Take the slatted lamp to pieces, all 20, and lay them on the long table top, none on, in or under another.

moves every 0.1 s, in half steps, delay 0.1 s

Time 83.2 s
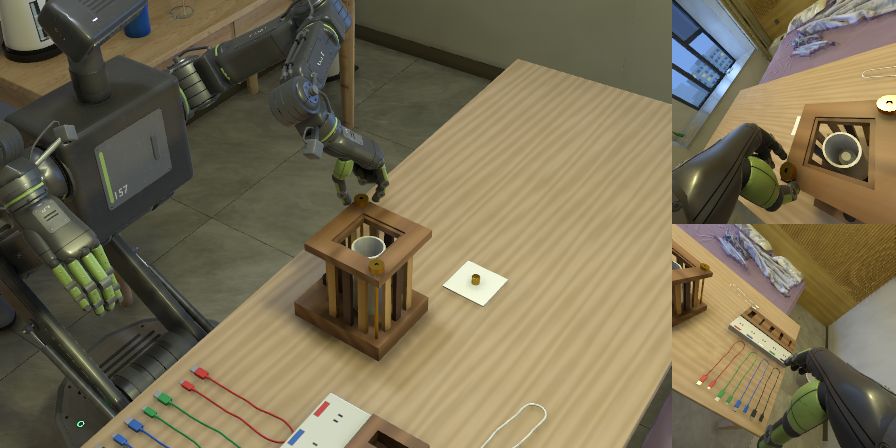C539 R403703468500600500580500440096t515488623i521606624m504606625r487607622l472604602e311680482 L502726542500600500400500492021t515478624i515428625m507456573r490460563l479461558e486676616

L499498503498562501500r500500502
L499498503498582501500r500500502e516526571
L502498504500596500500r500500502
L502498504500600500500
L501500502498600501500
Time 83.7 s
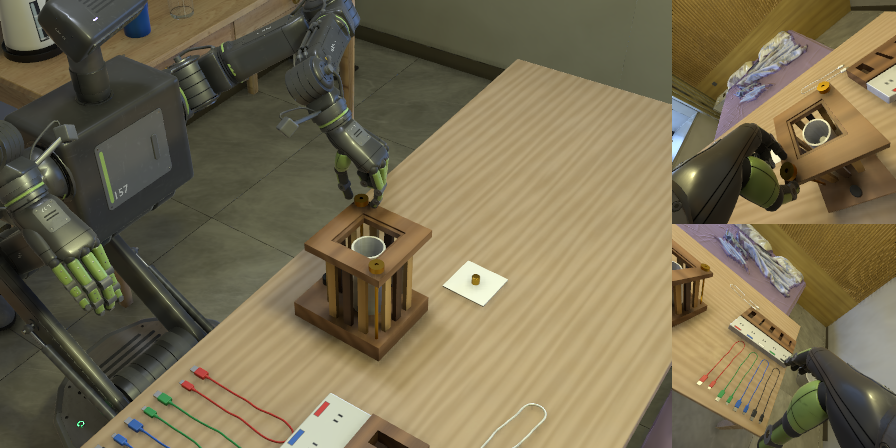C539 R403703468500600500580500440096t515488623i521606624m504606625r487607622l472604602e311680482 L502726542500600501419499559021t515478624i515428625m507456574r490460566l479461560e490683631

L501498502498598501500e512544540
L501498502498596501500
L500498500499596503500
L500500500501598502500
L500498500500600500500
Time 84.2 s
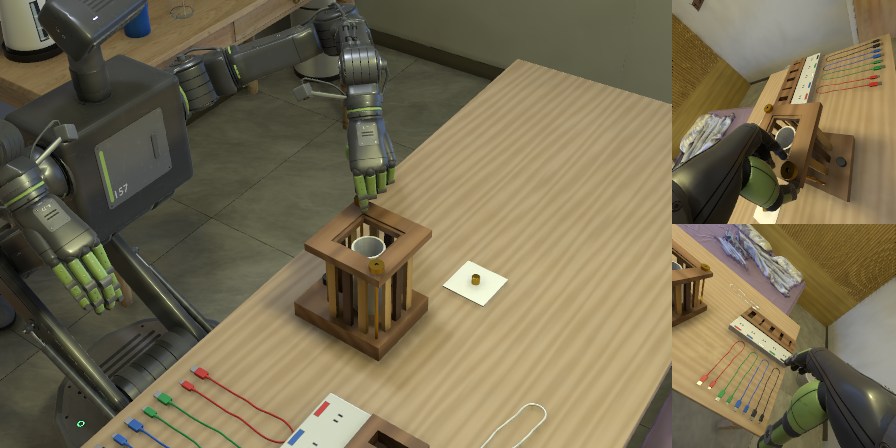C539 R403703468500600500580500440096t515488623i521606624m504606625r487607622l472604602e311680482 L502726542500600501497499600021t515478624i515428625m507456574r490460566l479461560e494695639

L501498502498600501500e510522440
L501500502498600501500
L498498501500598500500
L498500501500584500500
L498500501500564500500e490494435
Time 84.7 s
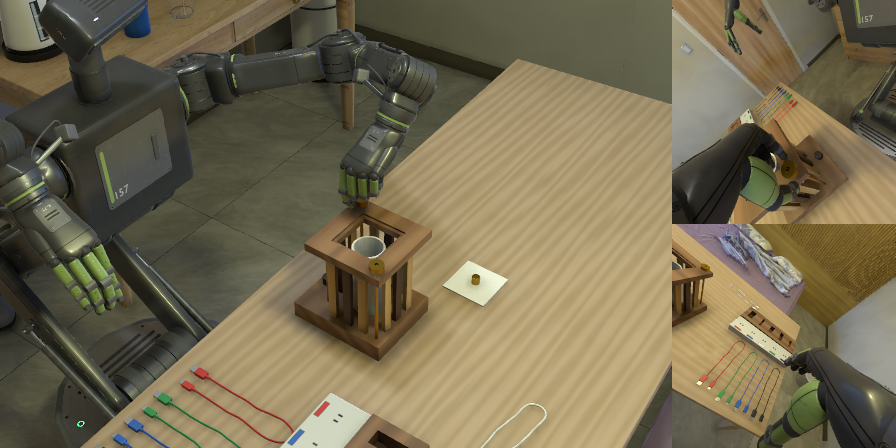C539 R403703468500600500580500440096t515488623i521606624m504606625r487607622l472604602e311680482 L502726542500600500577500564021t515478624i515428625m507456574r490460566l479461560e496701622

L499498503500536500500
hold
hold
Lt500495500i500505500
hold
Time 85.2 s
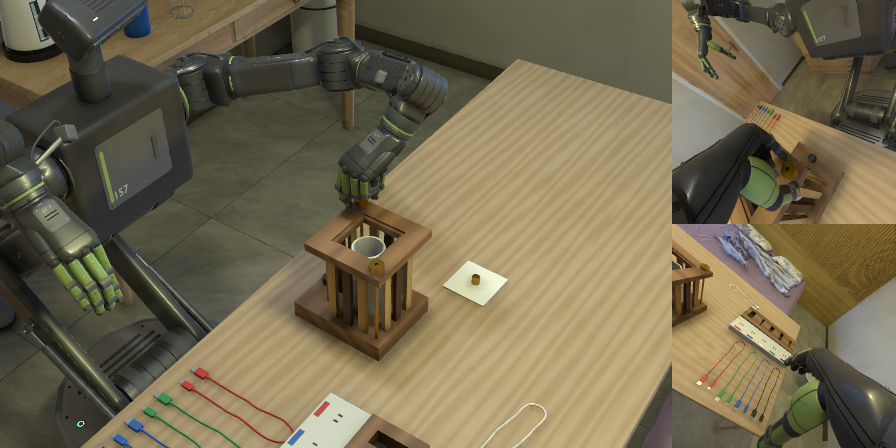C539 R403703468500600500580500440096t515488623i521606624m504606625r487607622l472604602e311680482 L502726542499600500589501545020t515478624i515429625m507456574r490460566l479461560e495701613

Li500505500
Lt500496500i500505500
Lt500496500i500505500
Lt499500500i500501500
Lt500495498i501506498r500500499l500500499
Lt501489497i502511497m500500497r500500497l500500497
L499498503499494498500t501485495i502515495l501500497
L499498503499474498500m500500497r500500497
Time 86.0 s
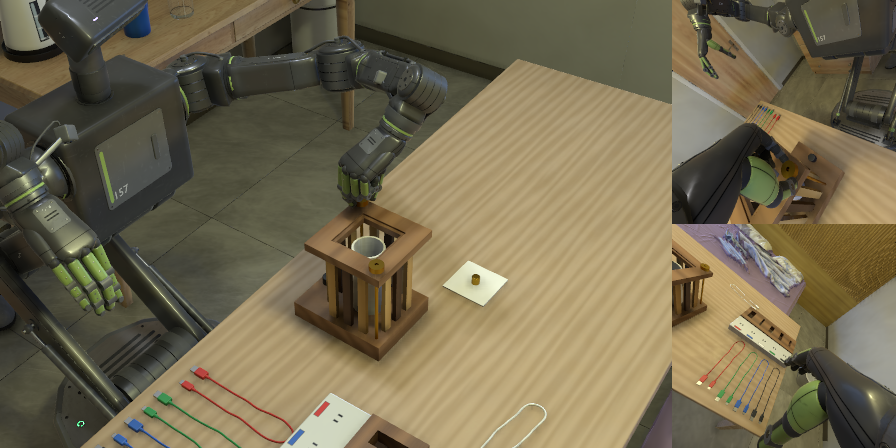C539 R403703468500600500580500440096t515488623i521606624m504606625r487607622l472604602e311680482 L502726542499600500589500545011t515472624i515435625m507456573r490460565l478461558e495701613

L500498504500448500500t502487497i502512497m500500497r500500497l501499498
L500496504500424500500t502493499i501506499m500500497l500500498
L500496504500410500500t503492499m500500497r500500497l500500498e501490586
L499498503500402500500t503490498i501509498m500500497r500500497l500500498
L499498503498402501500t503488497i501511497m500500497l500499498
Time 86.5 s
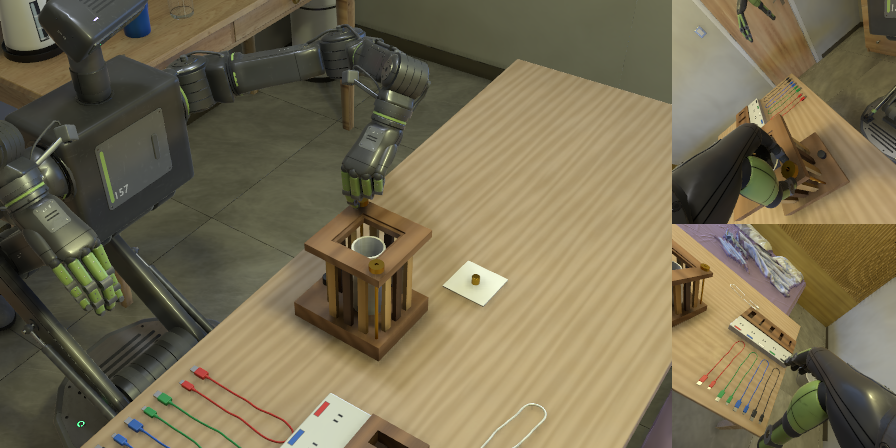C539 R403703468500600500580500440096t515488623i521606624m504606625r487607622l472604602e311680482 L502726542500600501554499584011t514472624i516436625m507456568r490460561l479460555e496700628

L499498503497400499500t504486496i502513496m500500497r500499498l500499498
L499498503499400498500t504484495i502514495m500500497r500499498l500499498e483458537
L498498501500402500500t504483495i502515495
L496498500500402500500m500499498r499499499l500499499
L496498500500402500500
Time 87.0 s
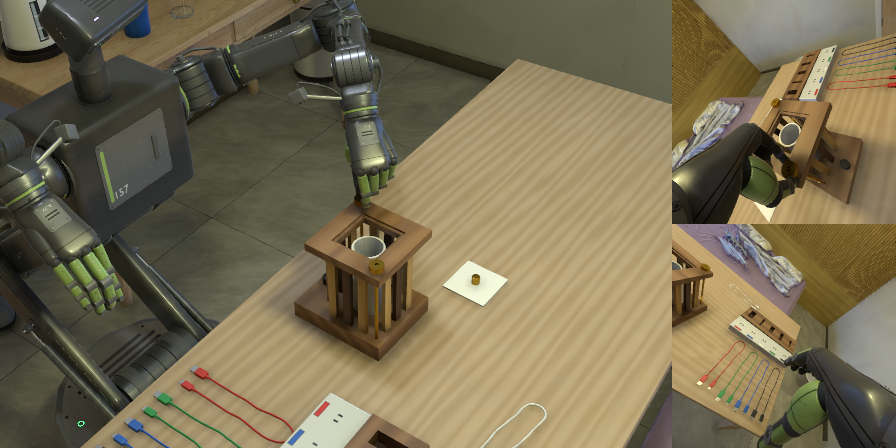C539 R403703468500600500580500440096t515488623i521606624m504606625r487607622l472604602e311680482 L502726542500600501466499594010t514471624i515437625m507456564r490459557l479459552e492692640

L497498499499402498500r500499499e483446453
L497498497499402498500
L497498497501402497500
L498498496502410499500t506484495r499499499e478462420
L498498496502422499500
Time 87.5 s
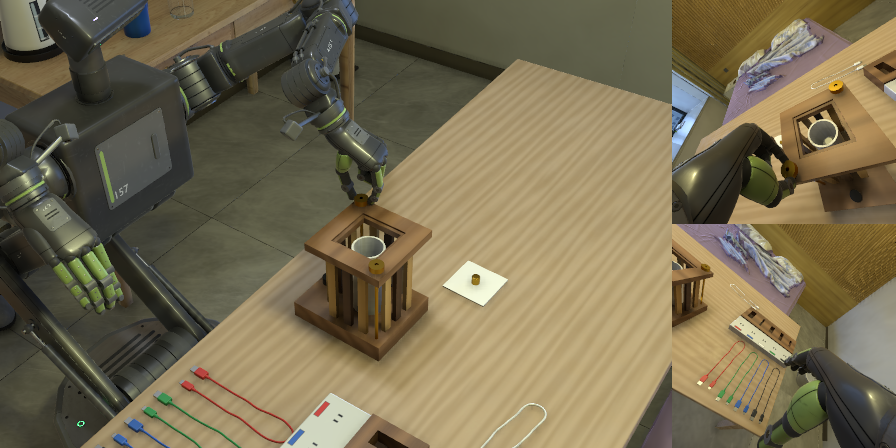C539 R403703469500600500580500440096t515488623i521606624m504606625r487607622l472604602e311680482 L502726543500600500405500531010t513471624i515437625m507455562r490458556l478458551e488680627

L498494496502440499500
L501492497500458500500
L501494497500478500500
hold
hold
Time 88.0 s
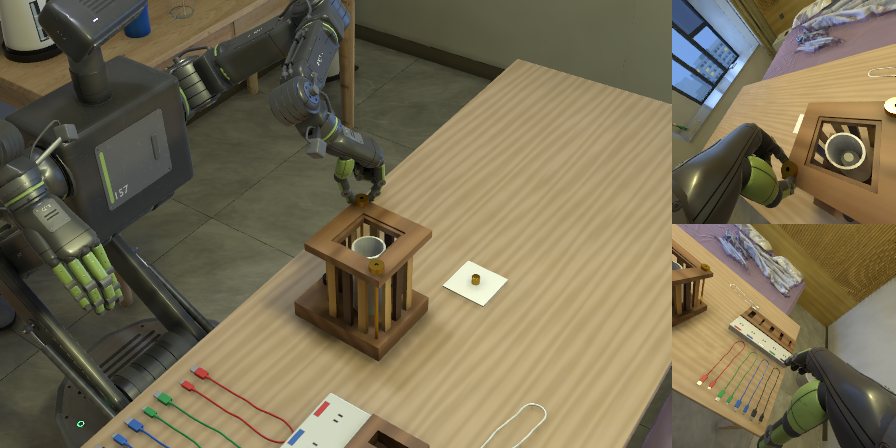C539 R403703468500600500580500440096t515488623i521606624m504606625r487607622l472604602e311680483 L502726543500600500401500483010t513471624i515436625m507455562r489458556l478458551e485676615

L500498500
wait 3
Lt505487496i502512496
Lt502495499i501505499
Lt500501500i500499500
Lt500503500i500497500
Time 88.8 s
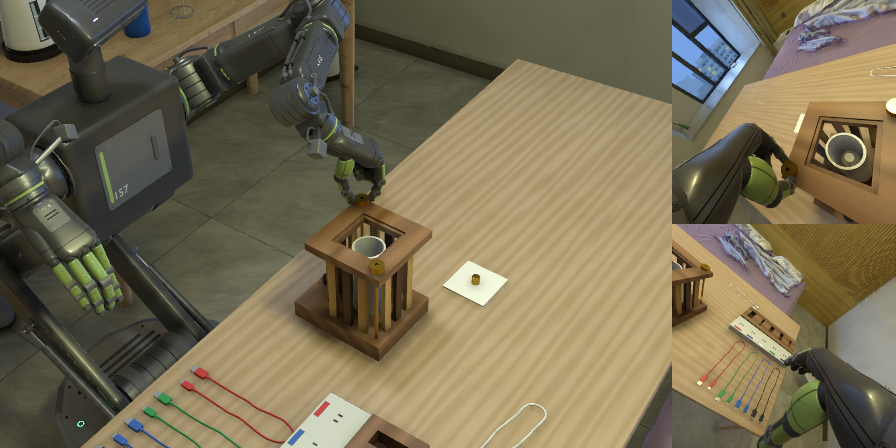C539 R403703468500600500580500440096t515488623i521606624m504606625r487607622l472604602e311680483 L502726543500600500402500483011t514471624i515436625m507455562r489458556l478458551e485676615

L500498500t500505500i500496500
Lt501506500i500494500m500501505r500502503l500500502
Lt501504500m500501506r500502506l500501503
Li500498500m499500506r500501505l500501503
Lm499500506l501502505
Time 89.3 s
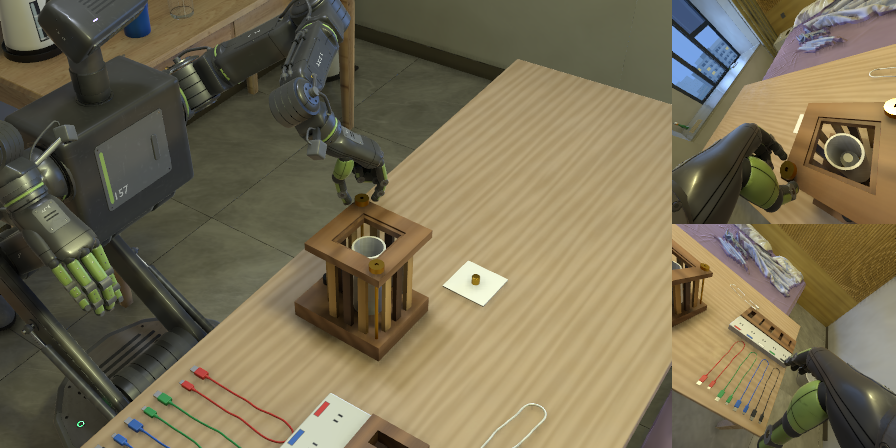C539 R403703468500600500580500440096t515488623i521606624m504606625r487607622l472604602e311680483 L502726542500600500401500483020t514478624i515428625m507456567r490460560l478459554e485676615

L501498502500512500500m500501505r500500502
L500498500500528500500m500501504l501501504
L501498502500542500500m500500502r500500502l500500502
L502498504500556500500r500500502
L500498504498574501500m500500501l500500501e517522567
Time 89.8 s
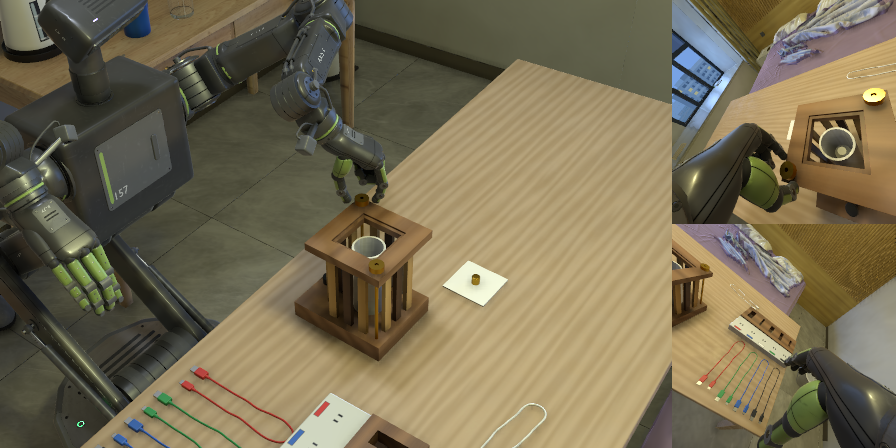C539 R403703468500600500580500440096t515488623i521606624m504606625r487607622l472604602e311680483 L502726542500600501400500507020t515478624i515428626m506457573r490459563l478461559e486677619

L499498503498590501500r500500502
L501498502498600501500
L501500502498600501500e515548563
L501500502498598501500
L501498502498598501500
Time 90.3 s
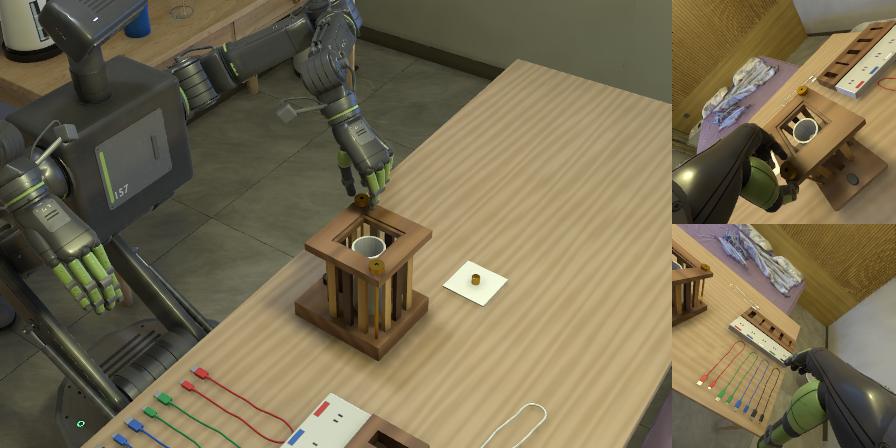C539 R403703468500600500580500440096t515488623i521606624m504606625r487607622l472604602e311680482 L501726542500600501440499580020t515478624i515428626m506457574r490459565l478461560e491686637

L501498502498596501500
L501498502500596500500
L501500502500600500500
L500500500500600500500e512524445
L500500500498600501500
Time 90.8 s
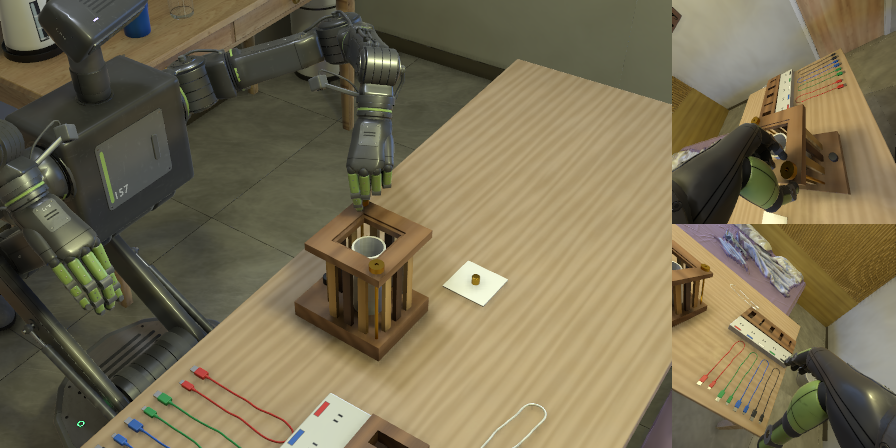C539 R403703468500600500580500440096t515488623i521606624m504606625r487607622l472604602e311680482 L502726543500600501527499596020t515478624i515428626m506457574r490459566l478461560e495698636

L498498501498600501500
L498500501500590500500
L500498500500574500500e490494422
L501498502500546500500
L499496503501518497500
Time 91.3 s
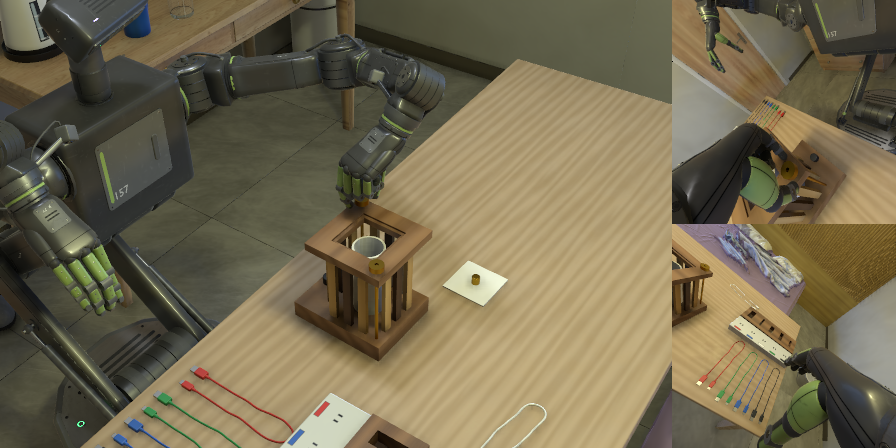C539 R403703468500600500580500440096t515488623i521606624m504606625r487607622l472604602e311680482 L502726542499600499587501549020t515478624i515428626m506457574r490459566l478461560e495701615

hold
Lt501499501i500503500
L501500502500500500500t501496501i500505500
Lt500496500i500505500
L499498503t500494500i500506500
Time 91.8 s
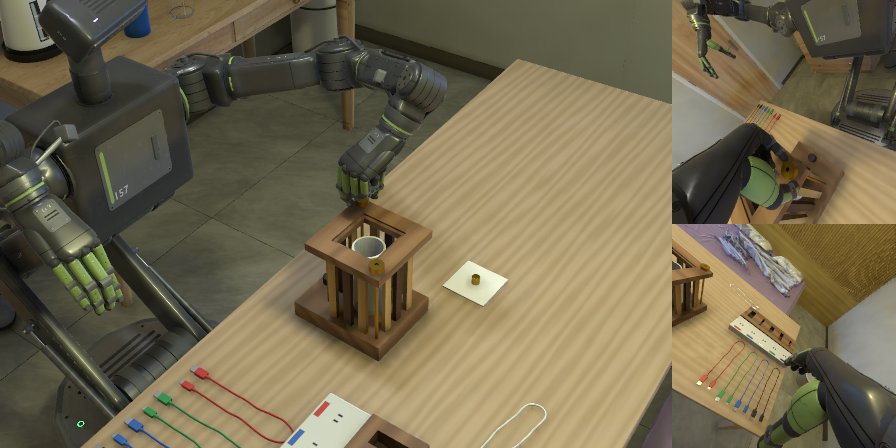C539 R403703468500600500580500440096t515488623i521606624m504606625r487607622l472604602e311680483 L502726542500600500589500545017t515476625i515432626m506457574r490459566l478461560e495700613

Lt500495500i500506500
Lt500496500i500506500
Lt500499499i500503499
Lt500492497i501509497m500500499r500500499l501500499
Lt501485496i502514495m500500497r500500497l501500497
Lt502482495i503517494
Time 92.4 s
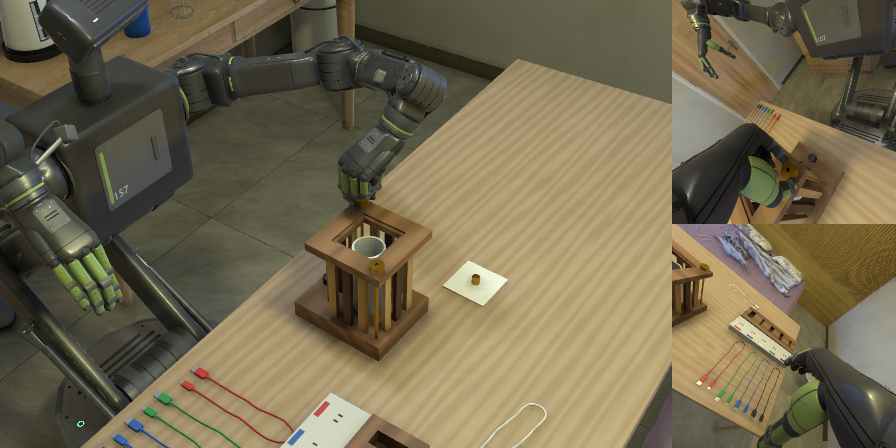C539 R403703468500600500580500440096t515488623i521606624m504606625r487607622l472604602e311680483 L502726542500600500589500545010t515472624i515437625m506457574r490459565l479461559e495700613

Lm500500497r500500497
L499498503500482500500m500500497r500500497l500500498
L499498503500458500500m500500497l501500498
L500496504500434500500m500500497r500499497l501499498
L500496504500414500500m500500497r500499497l500499498e503492585
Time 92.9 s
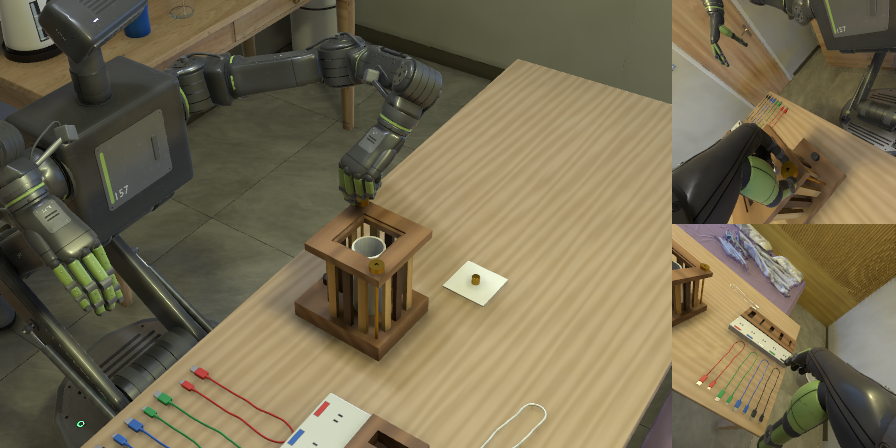C539 R403703468500600500580500440096t515488623i521606624m504606625r487607622l472604602e311680483 L502726542500600500578500563009t515471624i516438625m507456569r490460560l479461555e495701617

L500498504499404498500
L500498504497402499500m500500497r500499497l500500498
L499498503498402501500
L499498503500402500500m500500497l500499498e483460544
L499498503500402500500
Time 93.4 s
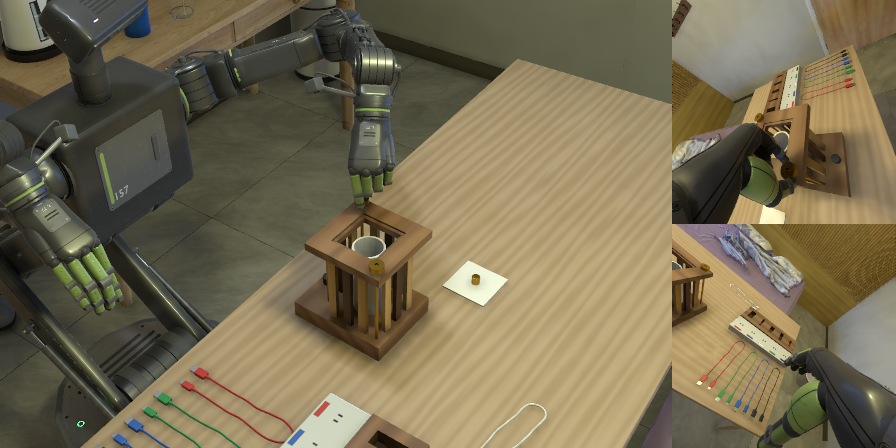C539 R403703468500600500580500440096t515488623i521606624m504606625r487607622l472604602e311680483 L502726542500600501501499600009t514471624i516437625m507456565r490458557l479460552e494697637

L499498503499400498500
L499498503499400498500t504484495m500499499r500499499
L498498501500400500500e483446459
L498498501502400499500
L498498501502400499500
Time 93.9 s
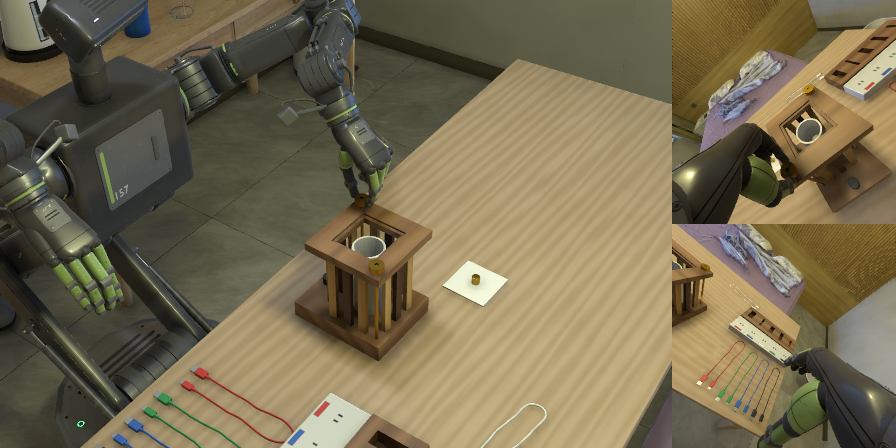C539 R403703468500600500580500440096t515488623i521606624m504606625r487607622l472604602e311680483 L502726542499600500421499561009t514470624i516437625m507455562r490457556l478459551e490685636

L498498501501408497500e480458424
L498498501502416499500
L498496501502432499500t505484495
L498494501502452499500
L498492501502472499500
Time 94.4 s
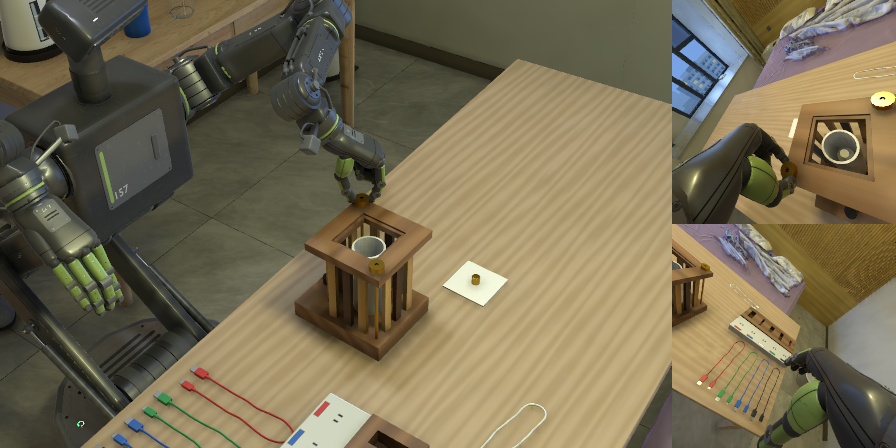C539 R403703468500600500580500440096t515488623i521606624m504606625r487607622l472604602e311680482 L502726543500600499400500491009t514470624i516437625m507455562r490457556l478459551e486676618

hold
hold
L499498503500500500500
hold
hold
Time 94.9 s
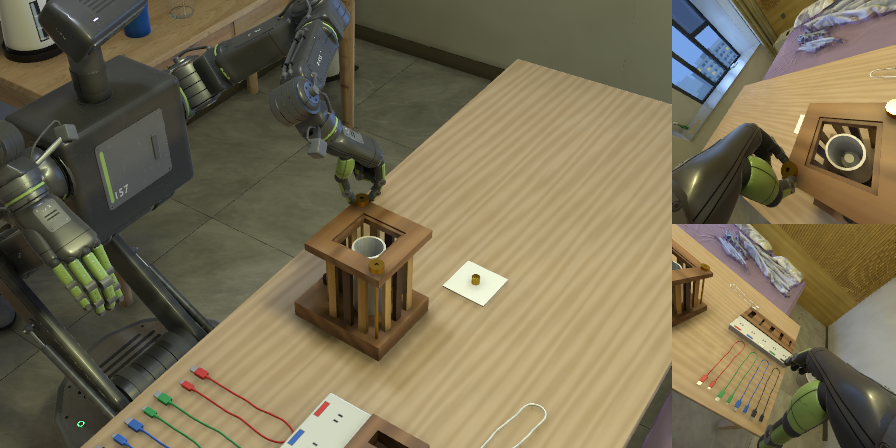C539 R403703468500600500580500440096t515488623i521606624m504606625r487607622l472604602e311680482 L502726543500600500401500483009t515470624i516437625m507455562r490457556l478459551e485675615

hold
hold
L499498503
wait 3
Lt501490497i501510497
Lt500498500i500502500
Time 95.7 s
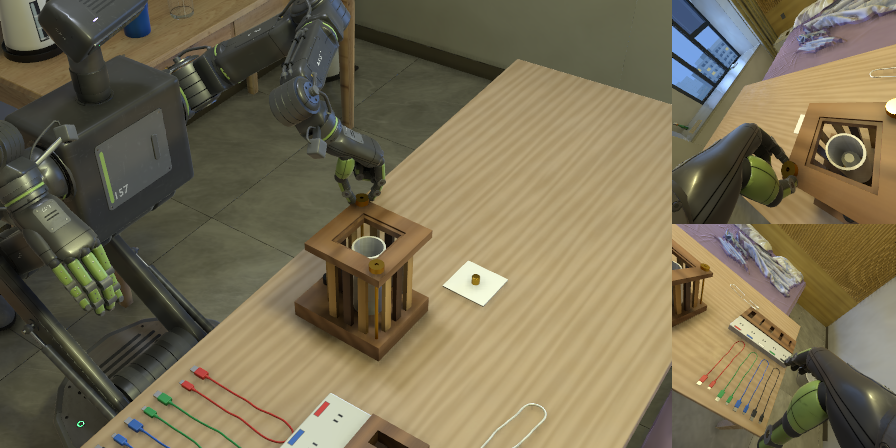C539 R403703468500600500580500440096t515488623i521606624m504606625r487607622l472604602e311680482 L502726543500600500401500483011t515471624i515436626m507455562r490457556l478459551e485675615

Lt500502500i500498500
L501498502t500504500i500497500
Lt500506500i500494500m500500502r500501501l500501501
Lt500506500i500494500m500501506r500503503l501502503
Lt500503500m500502507r500502506l501502505
Lm500501507r500501504l500501503
L499498503500504500500m499500506r500500503l500500502
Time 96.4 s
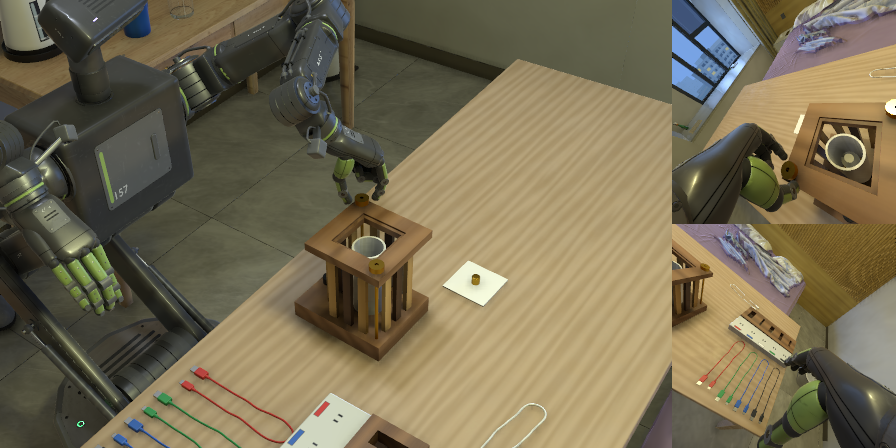C539 R403703468500600500580500440096t515488623i521606624m504606625r487607622l472604602e311680482 L502726543500600500401500483020t515477624i515429626m507457569r490460560l479461555e485675615

L498498501500518500500r500499504l500500502
L500498500500532500500m500500502
L501498502500546500500m500500501
L501500502500564500500r500500502l500500502
L501500502498582501500e518528570
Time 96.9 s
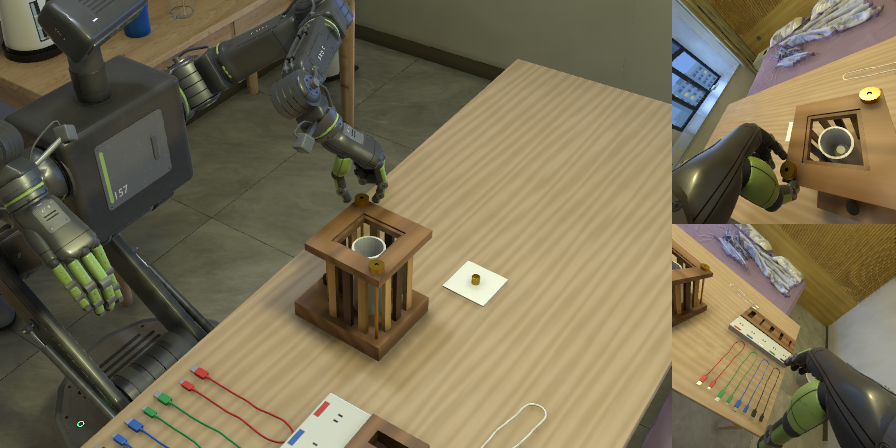C539 R403703468500600500580500440096t515488623i521606624m504606625r487607622l472604602e311680482 L502726542500600501401500512020t515478624i515428626m506457574r490459565l478461557e486677620

L499498503498594501500r500501501
L499498503500600500500l501500501
L501498502500600500500
L501498502498598501500e512546540
L501500502498596501500
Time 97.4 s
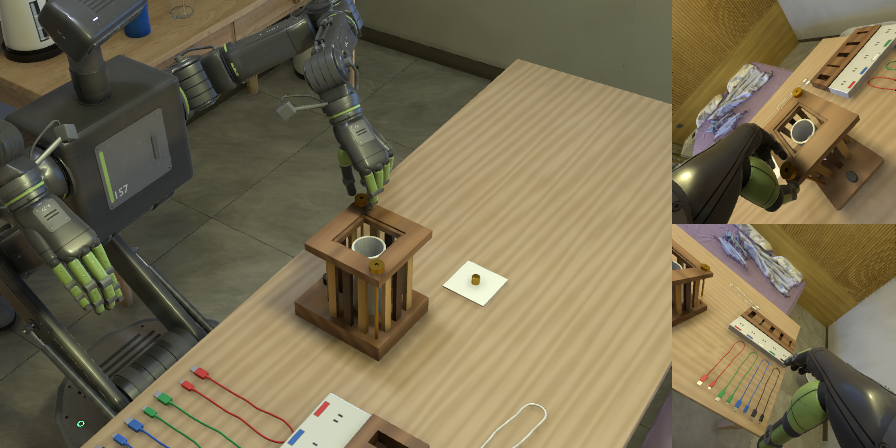C539 R403703468500600500580500440096t515488623i521606624m504606625r487607622l472604602e311680482 L501726542500600501446499584020t515478624i515428626m506457574r490460566l479461559e491688637

L501498502498598501500
L501498502499598503500
L501500502501598502500e514530455
L500500500500602500500
L500498500498602501500
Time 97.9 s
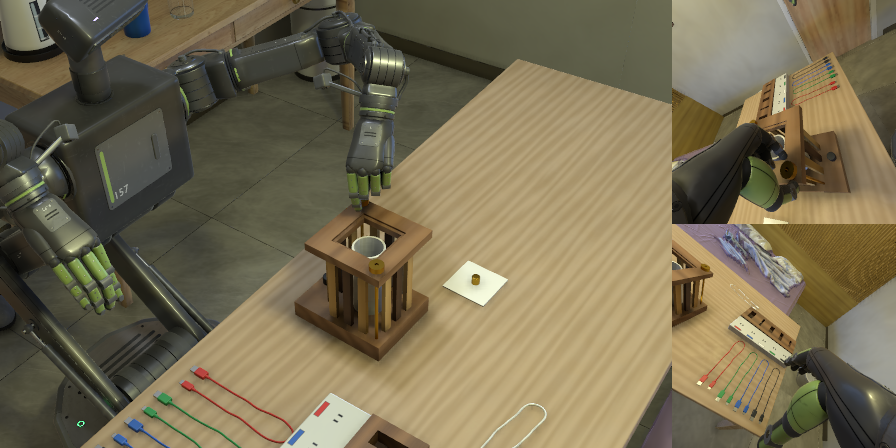C539 R403703468500600500580500440096t515488623i521606624m504606625r487607622l472604602e311680482 L502726543500600501533499594020t515477624i515428626m506457574r490460566l479461559e495698635

L500500500500598500500e500508411
L498500501500584500500
L498498501500564500500
L499498503500536500500
hold
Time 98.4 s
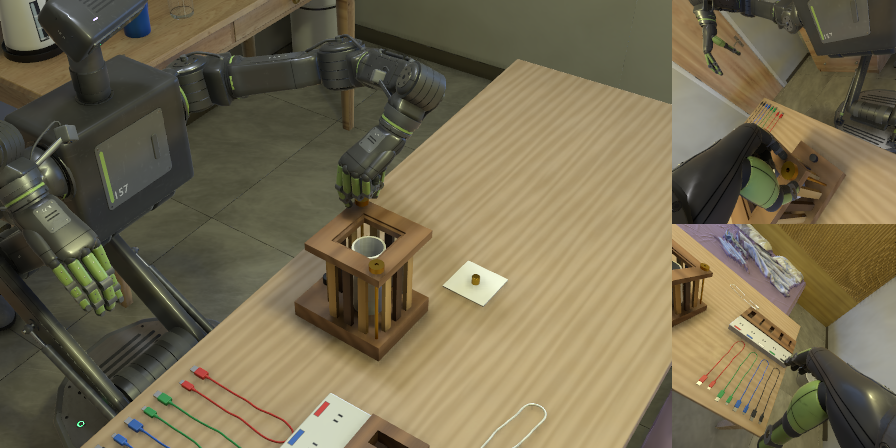C539 R403703468500600500580500440096t515488623i521606624m504606625r487607622l472604602e311680482 L501726542499600500588501547020t515477624i515428626m506457574r490460566l479461559e495701614

hold
Lt500496500i500505500
hold
Lt500496500i500506500
Lt500497501i500506500
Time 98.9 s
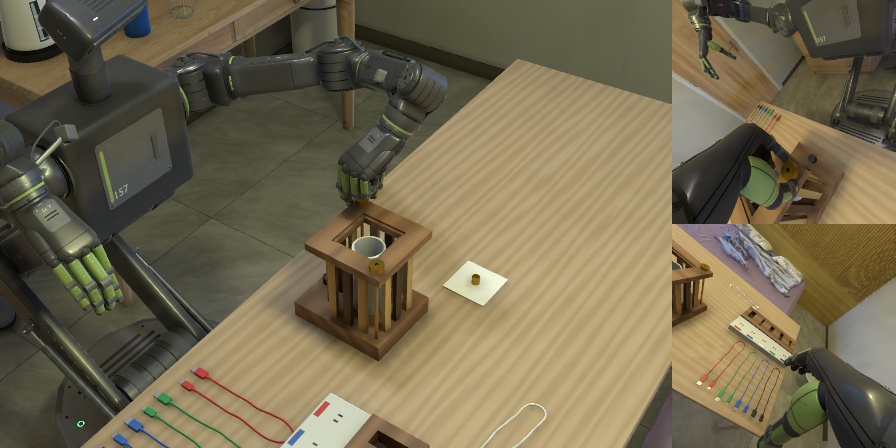C539 R403703468500600500580500440096t515488623i521606624m504606625r487607622l472604602e311680482 L502726542499600500589501545015t515474624i515432626m506457574r490460566l479461559e495701613

Lt500497500i500506500
Lt500502500i500506500
Lt500495498i500506498
Lt501488497i502511496m500500498r500500498l500500498
Lt501481495i502516494m500500497r500500497
